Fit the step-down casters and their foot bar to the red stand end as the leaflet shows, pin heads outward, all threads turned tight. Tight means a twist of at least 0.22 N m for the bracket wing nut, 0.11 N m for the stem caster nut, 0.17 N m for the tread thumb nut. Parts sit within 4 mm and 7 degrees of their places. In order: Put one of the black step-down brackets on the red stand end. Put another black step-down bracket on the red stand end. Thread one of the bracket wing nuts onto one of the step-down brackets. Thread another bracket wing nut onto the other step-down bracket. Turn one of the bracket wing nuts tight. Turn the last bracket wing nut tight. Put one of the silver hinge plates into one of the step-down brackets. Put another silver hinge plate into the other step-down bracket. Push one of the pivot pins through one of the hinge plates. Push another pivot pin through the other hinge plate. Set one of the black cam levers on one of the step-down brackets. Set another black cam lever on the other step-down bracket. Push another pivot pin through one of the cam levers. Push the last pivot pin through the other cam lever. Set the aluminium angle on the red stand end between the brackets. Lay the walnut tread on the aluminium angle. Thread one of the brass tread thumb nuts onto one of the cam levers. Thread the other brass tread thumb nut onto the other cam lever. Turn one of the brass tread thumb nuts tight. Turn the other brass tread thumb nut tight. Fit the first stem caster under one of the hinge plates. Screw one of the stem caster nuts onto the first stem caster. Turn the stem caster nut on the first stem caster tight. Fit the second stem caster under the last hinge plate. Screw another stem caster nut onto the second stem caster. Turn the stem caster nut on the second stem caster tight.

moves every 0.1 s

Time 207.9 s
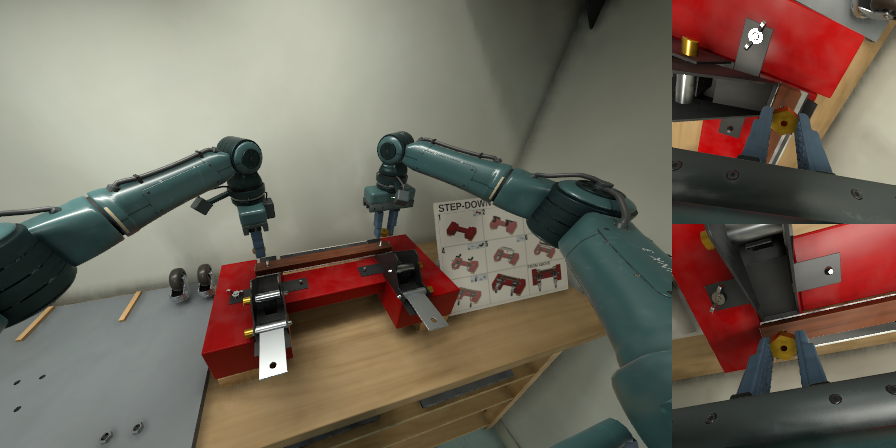C531 R532583374500600500404500471024e586538323 L458580355500600500458500591024e419539292 E485531

hold
R500506503 L503506501
R499512506 L505512503
R499516508 L507517504500500499500
R499516508 L507517504
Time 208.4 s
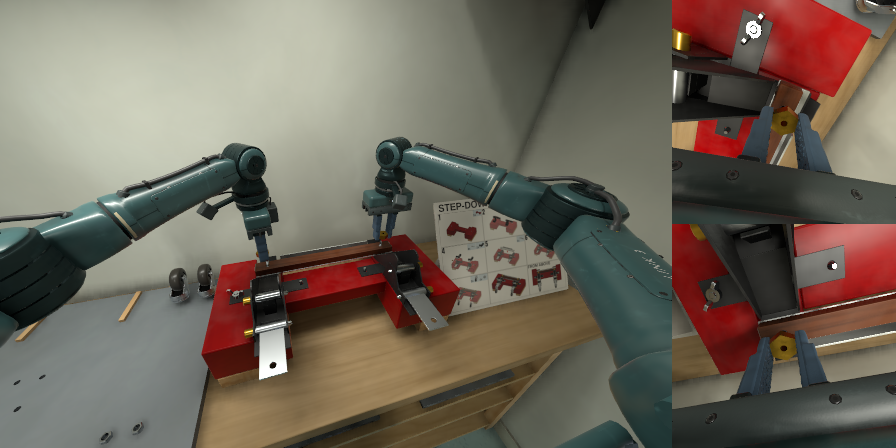C531 R532587376500600500404500471024e584540323 L460584356500600500458500591024e420541292 E485531

R500513505500500499500 L505515503
R500510502 L502511501
R500507501 L500508500
R500505500 L500506500
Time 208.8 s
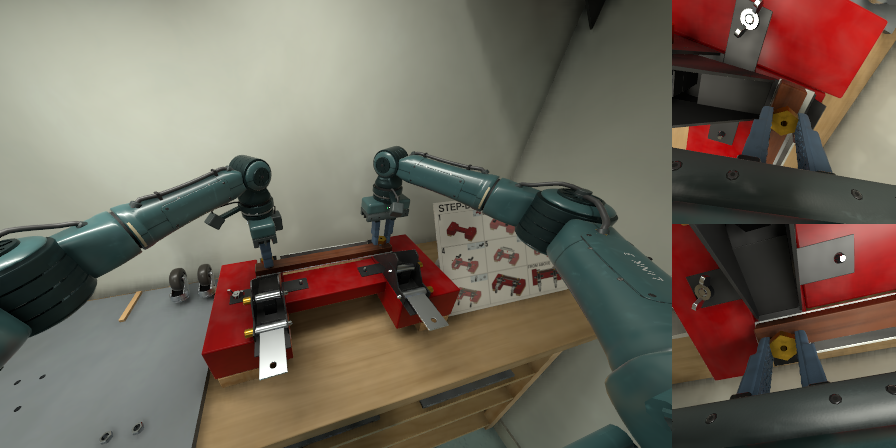C531 R532591378501600500404501471024e583542324 L461589357501600501458500591024e421544293 E485531

R500503500 L501502500
hold
hold
R500500500500524501500 L501501499500523500500
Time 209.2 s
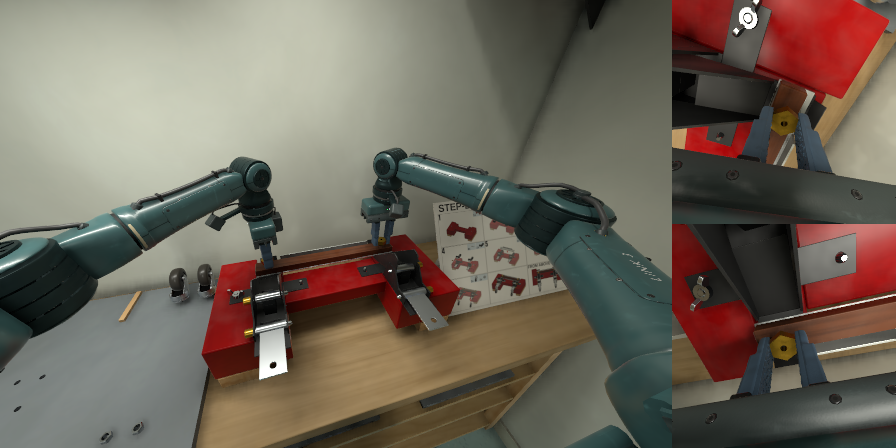C531 R532592378501600500404501473024e583542324 L461589357501600501460500592024e421544293 E485531

R500500500500547501500e502498499 L501501499500547500500
R500500500500558500500 L501501499500559500500
R500500500500558501500 L500501499500560500500
R500500500500559501500e501500499 L500501499499560500500e500498500
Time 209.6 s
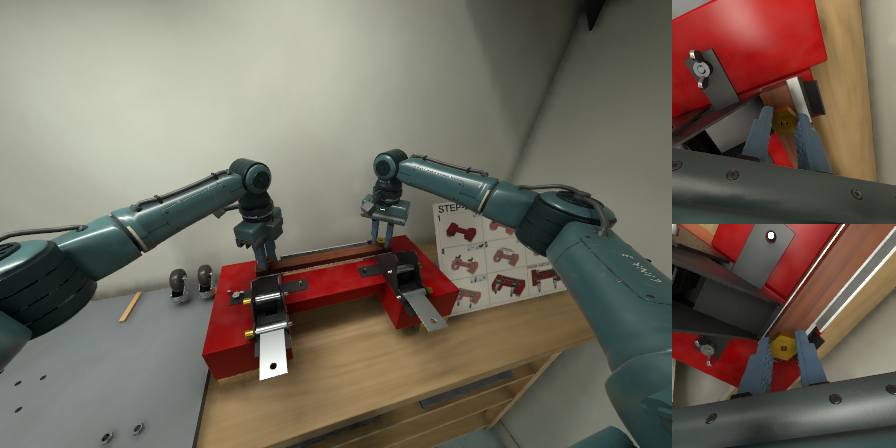C531 R532593378501600500414501552024e583543324 L461590357501600501539499592024e421544292 E485531

R500500499500559501500 L500501500499560500500
R500500499500560501500 L500501500500560500500
R500500500500559501500e502499499 L500501500500559500500
R500500500500559501500 L500501499500559501500
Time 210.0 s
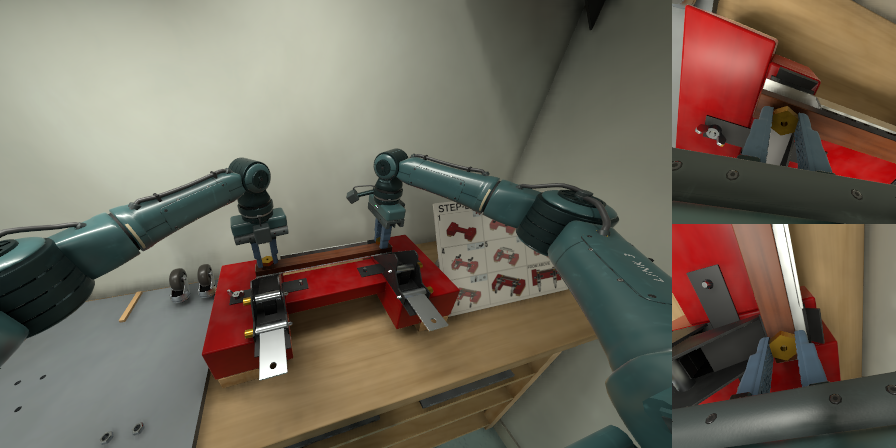C531 R532593378501600500482500598024e584543324 L461590357501600501595499531024e421544292 E485531

R500500500500559501500 L500501500500559501500
R500500500500559501500 L500501500500559500500
R499500500500559501500e500498499 L500501500500559500500e500498501
R499500500500559501500 L500501500500559501500
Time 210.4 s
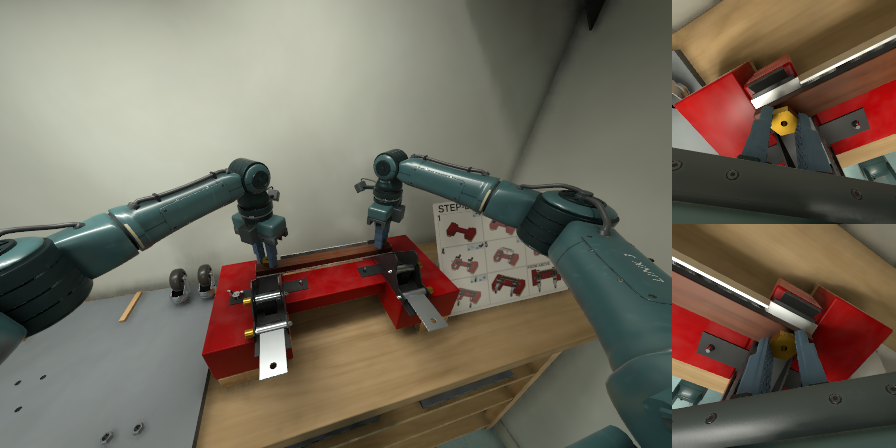C531 R532592377501600500562499579024e584542324 L461590357501600501586499450024e420543292 E485531

R499500500500559501500 L501501500500559501500
R499500500500559501500 L501501500500560501500
R499500500500559501500e500499500 L501501500500560501500e501498500
R499500501500559502500 L501501500500560500500
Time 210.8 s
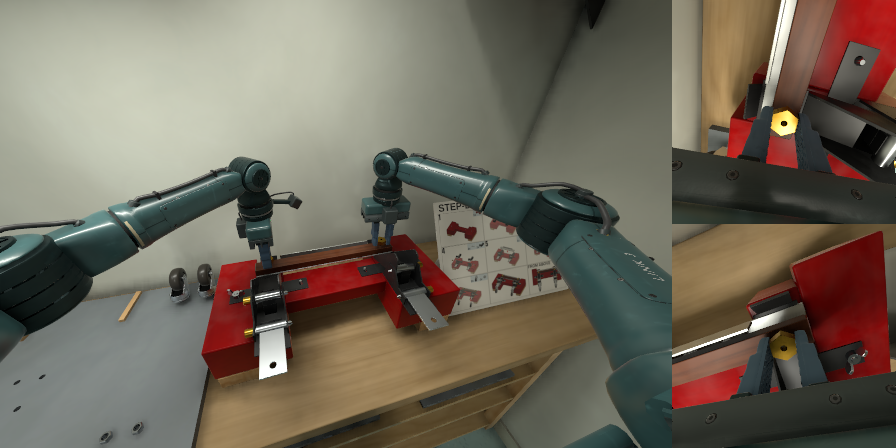C531 R532592377501600500600499506024e584542324 L461589357501600501519500402024e421543292 E485531

R499500501500559502500 L501501500500559500500
R500500501500559502500 L501501500500559500500
R500500500500559501500e499498501 L501501499500559501500e500497500
R500500500500559501500 L501501499500560501500
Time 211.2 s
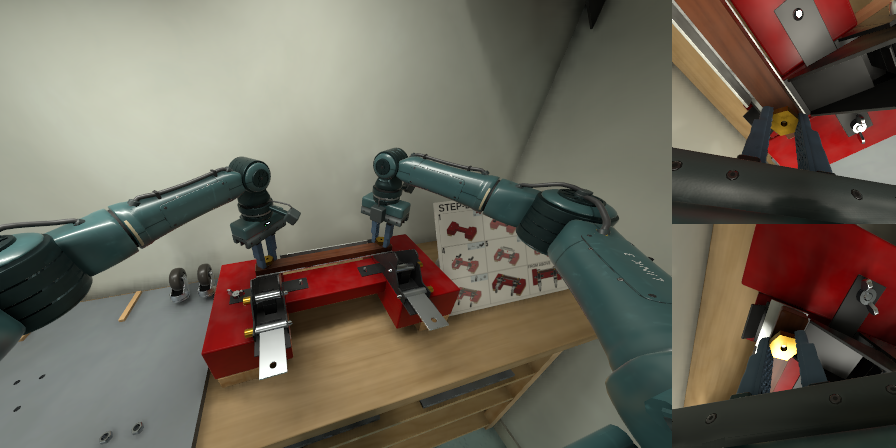C531 R531592377501600500571499430024e584542324 L461589357501600501440501420025e421542292 E485531

R500500501500559501500 L501501499500560500500
R500500501500559501500 L501501499500559500500
R500500501500560501500e499498501 L501501499500559500500
R500500500500560501500 L501501499500559501500
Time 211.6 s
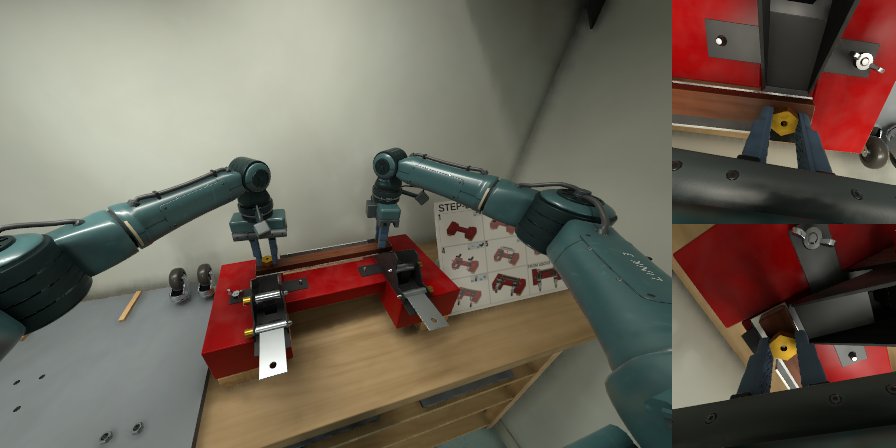C531 R531592378501600499494500400024e583542324 L461590357501600501400501492024e421542292 E485531

R500500500500555501500 L500501499500556501500
R500500500500535501500e501501500 L500501499499536500500e501498500
L500501499499515500500
R500500500500503500500
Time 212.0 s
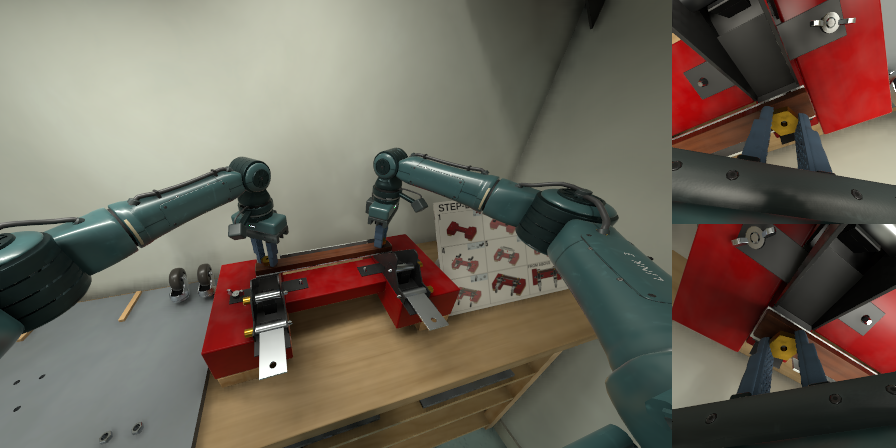C531 R531592378500600500455500411024e583542324 L461589357501600501406501535024e421542292 E485531

hold
hold
hold
L500500500500500500500
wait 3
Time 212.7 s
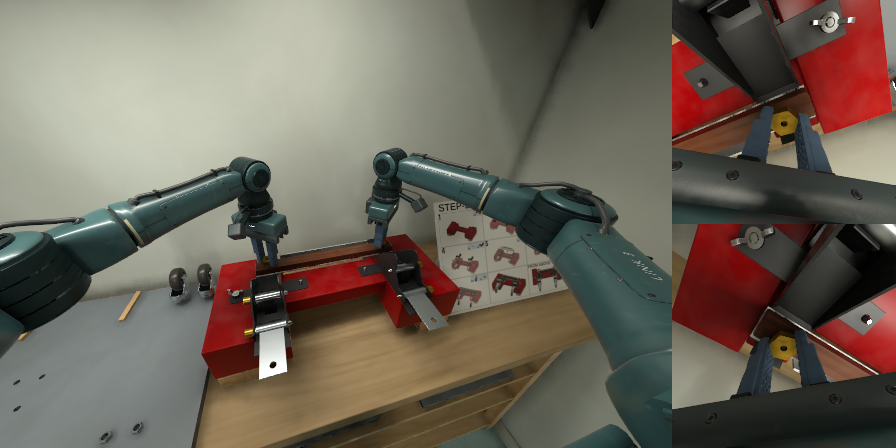C531 R531592378501600500454500411024e583542324 L461589357501600501406501535024e421542292 E485531

R500499500500475500513 L500500499500474500513
R500499499500450500500 L499501499500449500500
R500499499500438500500 L499501499500437500500e500500501
R501500500501437500500 L500500500500437500500
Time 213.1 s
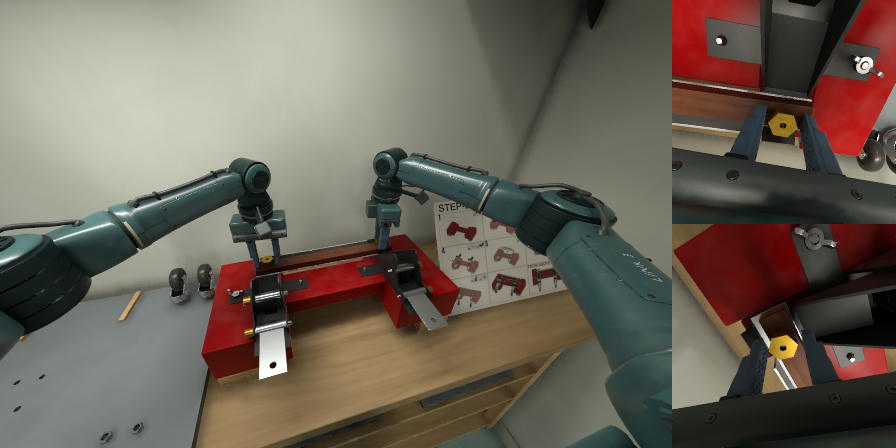C531 R531592378500600500519499402037e583542324 L461590357501600501405501468037e420543292 E485531

R501500500501437500500e501498500 L500499500500437500500
R500500500500437499500 L500500500500438500500
R499499500500437499500 L500500500500437500500
R499500500500437500500 L500501500500437500500
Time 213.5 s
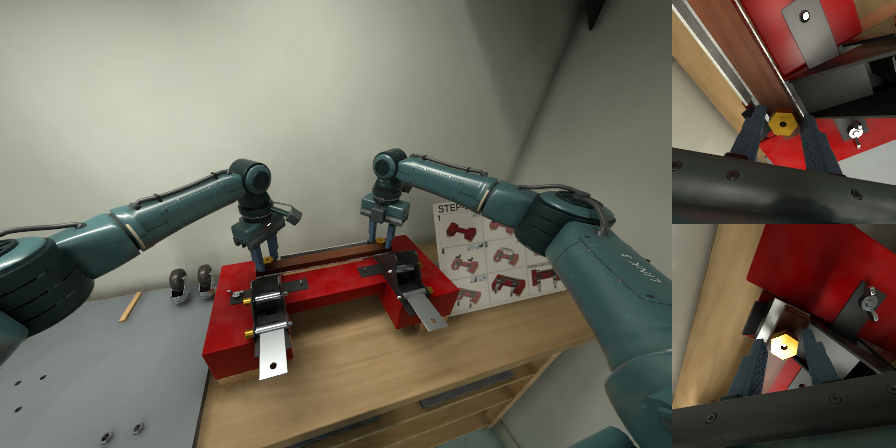C531 R531592378501600500589499454037e583543324 L461590357501600501466501406037e421543292 E485531

R501500500500437500500e500498499 L500500500500437500500e499498500
R501500500501437500500 L500500500500437500500
R500500500501437500500 L500499500500437500500
R500500500500437499500 L500500500500437499500e500499499
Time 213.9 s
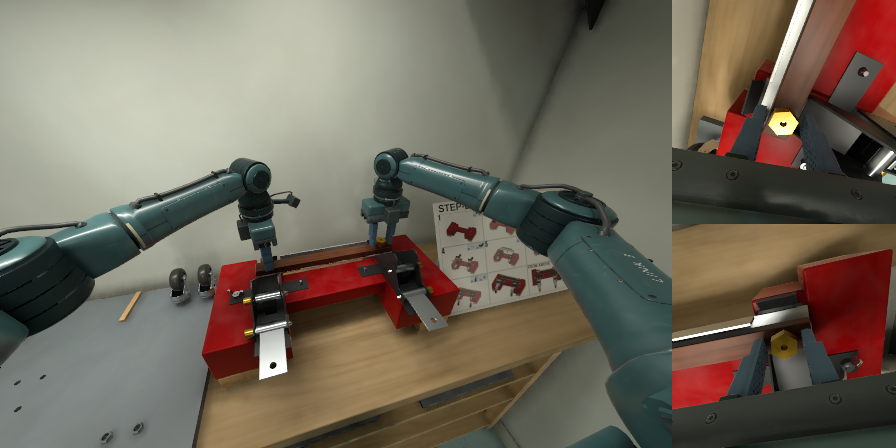C531 R531592378500600500591500541037e584542324 L461590357501600500552500415037e421543293 E485531

R500500500500437499500e499498500 L500500500500437500500
R500500500500437500500 L499500500500437500500
R500500500500437500500 L500500500500437500500
R500501500501437500500e501500500 L500500500500437500500
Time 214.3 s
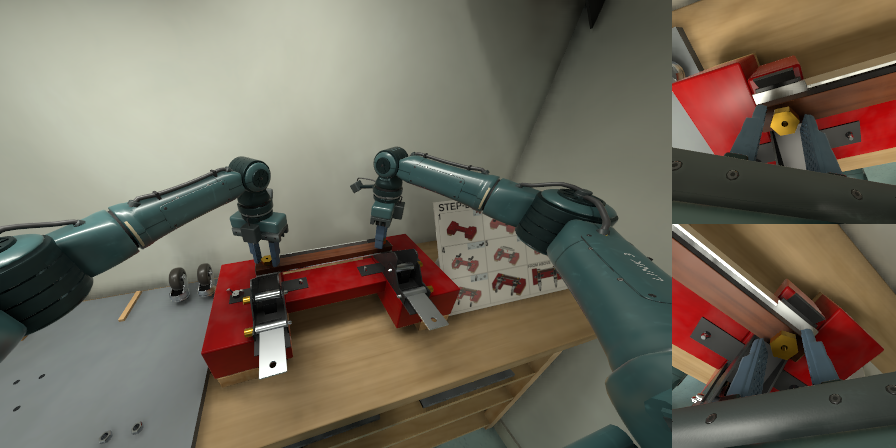C531 R531592378501600499525500597037e583542324 L460589357501600500599499488037e421543292 E485531

R499500500501437500500 L501500500500437500500
R500499500501437499500 L500500500500437500500
R500501500500437499500e499502499 L500501500500437500500e499501500
R500500500500437499500e499497500 L500500500501437500500
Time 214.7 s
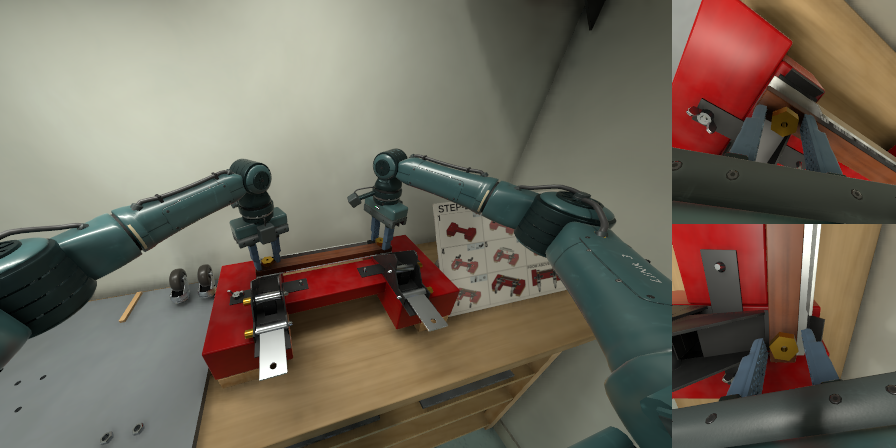C531 R531592377501600499440501580037e583542324 L461590357501600500572499570037e421543293 E485531

R500500500500437500500 L500499500501437500500e498499499
R500499500500437500500 L500499499500437500500
R500500500501437500500 L500499500500437500500
R500501500501445500463 L500502500500445500463
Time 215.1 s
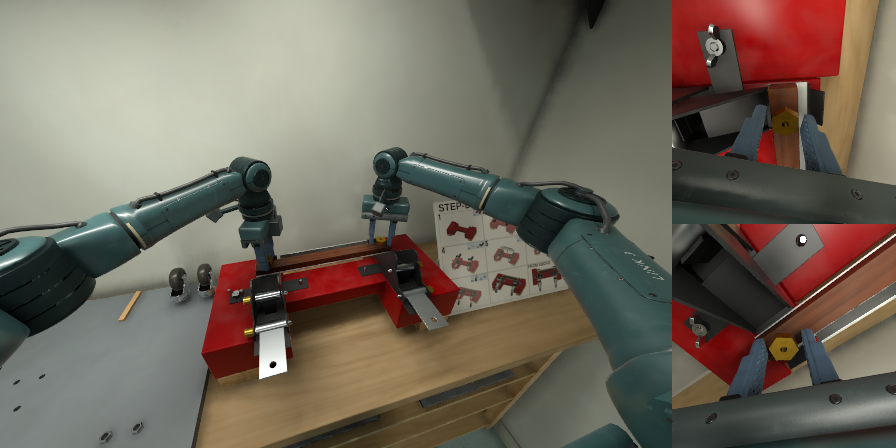C531 R531592378501600500400501503037e583541324 L461589357500600500491500600037e421543293 E485531

R500500500500487500500 L500501500500486500500
R500500500499533500500 L500500500500533500500e499498500
R500500500500557500500 L500500500500558500500
R500500500500563500500 L500500499500563500500
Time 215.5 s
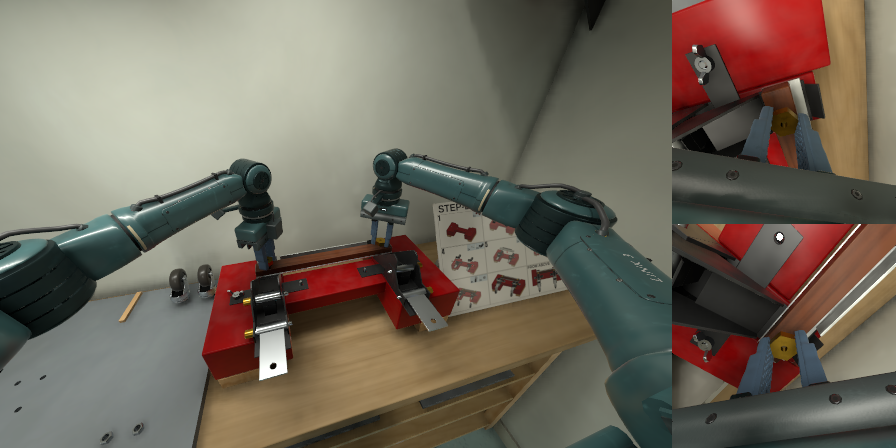C531 R531592378501600500411501545025e583542324 L461590357501600501533499594025e421544293 E485531

R500500500500563501500e501499499 L500500499499563500500e499498500
R500500500500563501500 L500500499499564500500
R500500500500563501500 L500500499500564500500
R500500500500564501500 L500500499499563500500
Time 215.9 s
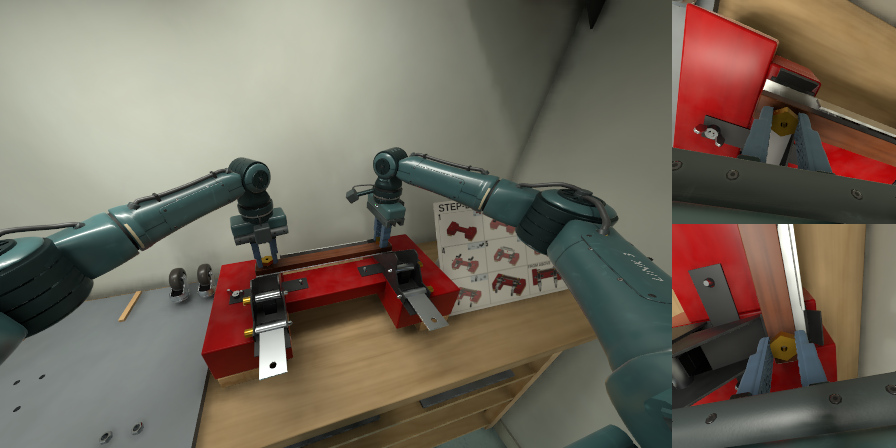C531 R531592378501600500480500598024e583542324 L461590357501600501595498532024e420543292 E485531

R500500500500564501500e500499500 L500500499499563501500e501497500
R500500500500563501500 L500500499500563501500
R500500500500562501500 L500500499500563500500
R500500500500563501500e500499500 L500500499500563500500
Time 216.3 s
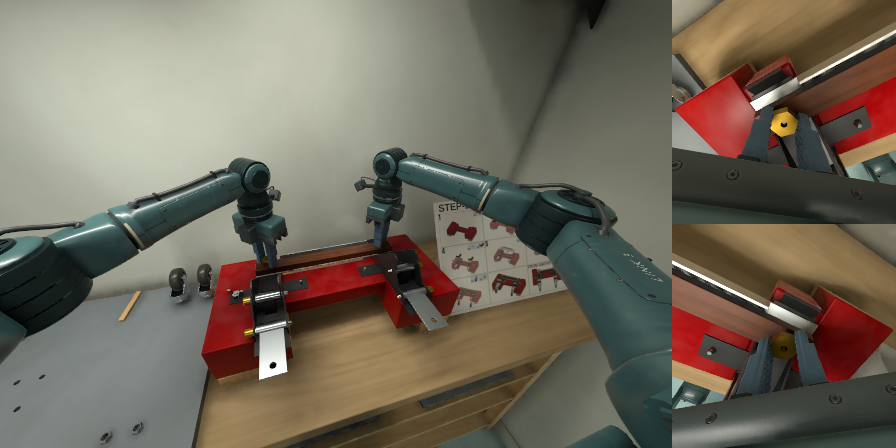C531 R531592378501600500564499577024e583542324 L461590357502600501584499446024e420543292 E485531

R500500500500563501500 L500500499500563501500e501497501
R500500500500563501500 L500500499500562501500
R500500499500563501500 L500500499500563501500
R500500499500563501500 L500500499500563501500
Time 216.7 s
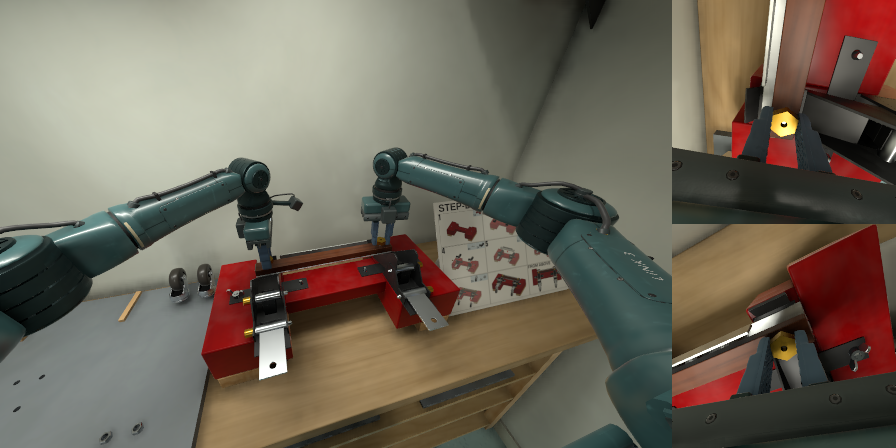C531 R531592378501600500600499498024e583542324 L461590357501600500511500401024e420543292 E485531

R500500499500563501500e500502500 L500500499500563501500e500498500
R500500499499563501500 L500500499500563500500
R500500500500563501500e500498500 L500500499500563500500
R500500500500563501500 L500500499500564501500
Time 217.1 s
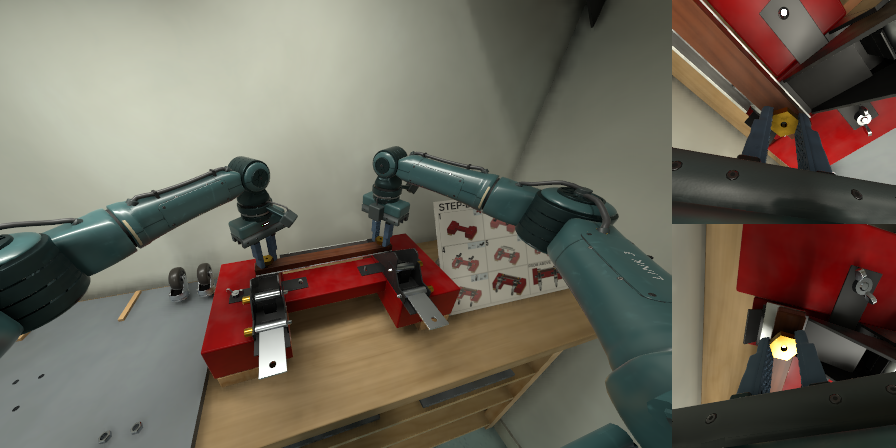C531 R531592378501600500561499421024e583541324 L460589357501600501429501430024e420542292 E485531

R500500500500564501500 L500500499500564501500
R500500500500564501500 L500500499500563500500e500499501
R499500500500563501500 L500500499500562500500
R499500500501558501500 L500500499500559500500
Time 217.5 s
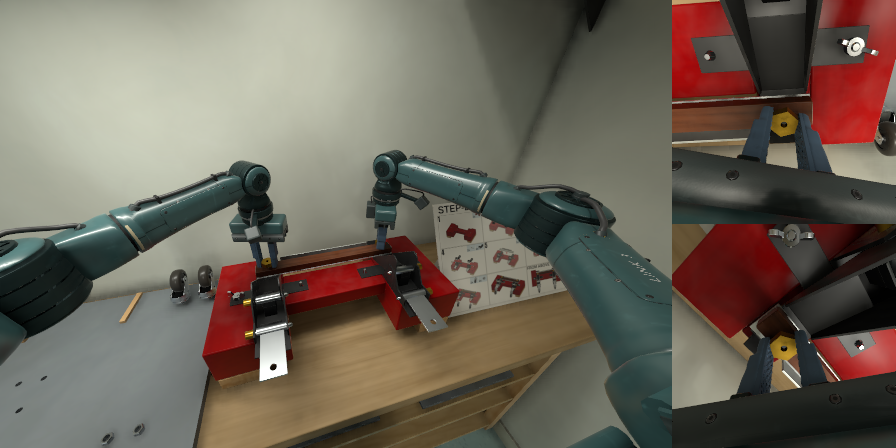C531 R531593378501600499475500403024e583543324 L460591357501600501401501512024e420544292 E485531

R500500500501538500500 L501500499500538501500
R500500500500515500500 L501500499500515501500
hold
hold
L500500500500500500500
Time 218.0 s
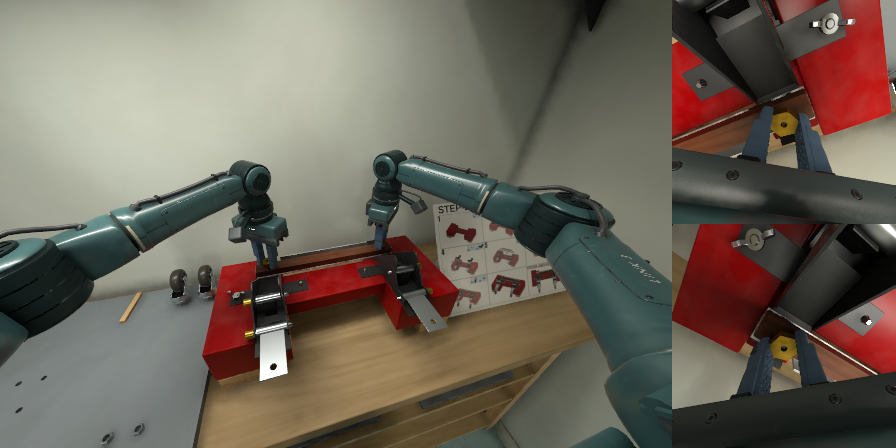C531 R531593378501600499454500411024e583543324 L461591357501600501406501534024e420544292 E485531

hold
hold
hold
R500500500500475500513 L500500499500475500513
